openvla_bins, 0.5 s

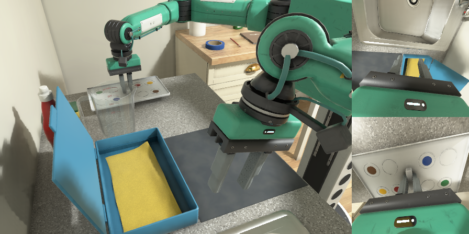R -180 -103 941, 2 82 57, -93 23 -30, 13. L 83 97 387, -24 86 46, -91 -3 -42, 44. Base. Camera 485, -2 -82 -57

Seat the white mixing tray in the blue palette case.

113 58 80 127 92 103 0 128 128 128 128 128 128 102 128 128 128
